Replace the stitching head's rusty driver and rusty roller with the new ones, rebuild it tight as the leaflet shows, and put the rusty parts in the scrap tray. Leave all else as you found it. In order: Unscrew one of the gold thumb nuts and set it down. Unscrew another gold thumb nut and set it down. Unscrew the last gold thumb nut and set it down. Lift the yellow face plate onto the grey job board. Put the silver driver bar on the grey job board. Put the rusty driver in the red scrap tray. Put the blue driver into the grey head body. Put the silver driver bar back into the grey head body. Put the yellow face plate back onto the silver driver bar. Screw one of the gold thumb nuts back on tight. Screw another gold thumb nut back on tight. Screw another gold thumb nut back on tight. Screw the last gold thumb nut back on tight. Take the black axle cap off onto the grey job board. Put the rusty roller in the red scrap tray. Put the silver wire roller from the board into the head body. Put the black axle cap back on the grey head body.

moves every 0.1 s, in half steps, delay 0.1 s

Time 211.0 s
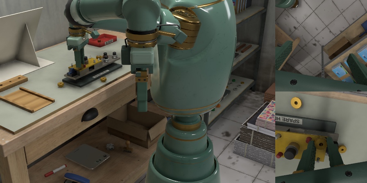C526 R439637596500600500456500410023e461559662 L501593436499600501499501400110e462555494

R501500502500612500500
R501500502500610500500
R501500502500610500500
R501500502500610500500
R501500502500612500500
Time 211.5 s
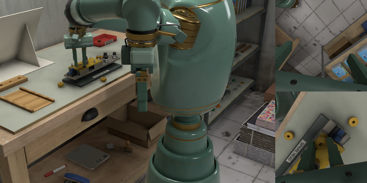C526 R439637596500600500400500493023e460562663 L501593436499600501499501400110e462555494

R501500502500612500500
R501500502500610500500
R501500502500612500500
R501500502500612500500
R499500503500612500500
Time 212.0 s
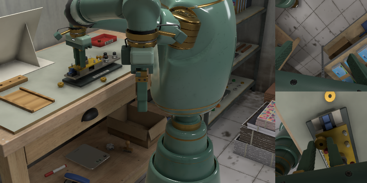C526 R439637596500600500444500583023e460567664 L501593436499600501499501400110e462555494

R499500503500610500500
R499500503498610501500
R499500503498610501500
R499500503500610500500
R499500503500610500500
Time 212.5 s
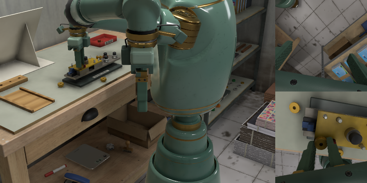C526 R439637596500600500542500591023e460573665 L501593436499600501499501400110e462555494

R499498503500612500500
R499498503500612500500
R499500503500612500500
R499500503500610500500
R499500503500610500500
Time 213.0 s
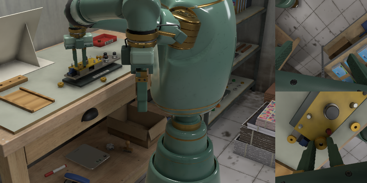C526 R439637596500600500600500509023e460579666 L501593436499600501499501400110e462555494

R499500503500604500500
R499498503500566500500
R499498503500524500500
hold
hold
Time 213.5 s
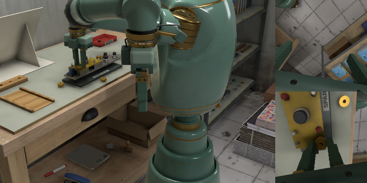C526 R439637596500600500587500451023e460583666 L501593436499600501499501400110e462555494

R499498503500498500514
R499498503500498500510
hold
R503500501
R502500499500492500500
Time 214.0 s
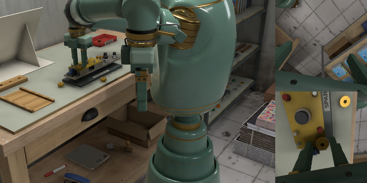C526 R439637596500600500587500451033e460583666 L501593437499600501499501400110e462555494

R502500499500454500500
R502498499500412500500
R502498499500392500500
R500498500500388500500
R500498500500390500500
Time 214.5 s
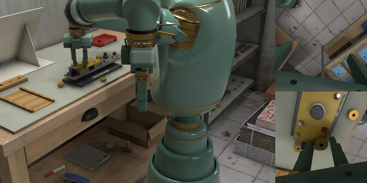C526 R439637596500600500599500514033e460577666 L501593437499600501499501400110e462555494

R502498499500390500500
R503500501500390500500
R501500502498388501500
R500498500498388501500
R500498500500388500500
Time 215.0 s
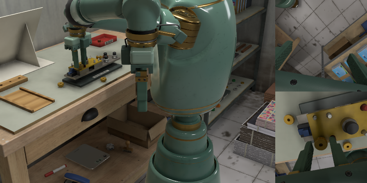C526 R439637596500600500538500592033e460571665 L501593436499600501499501400110e462555494

R500498500500390500500
R502498499500390500500
R502498499501388502500
R501500502500390500500
R501500502500390500500
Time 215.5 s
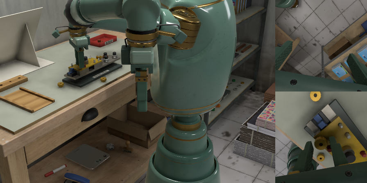C526 R439637596500600501439499579033e460566664 L501593437499600501499501400110e462555494

R500498500498390501500
R502498499500390500500
R502500499500390500500
R500498500500390500500
R501498502500390500500
